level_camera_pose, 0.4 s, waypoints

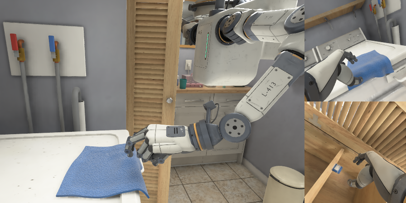R -143 86 1127, -98 12 -16, 16 1 -99, 59, tips 15 10 124, 24 84 126, 6 83 125, -10 40 66, -22 39 59. L -10 256 416, -47 84 29, 88 47 7, 55, tips 15 -12 125, 24 -82 125, 6 -81 125, -10 -41 66, -21 -39 60. Camera 1256, 1 26 96, 100 -4 0
R464522532402512484516501401059t500500500i500500500m500500500r500500500l500500500 L498564354453584529588547507055t500500500i500500500m500500500r500500500l500500500

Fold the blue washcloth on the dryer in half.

Rt500499500 L502574347424565504565575508055l501500499
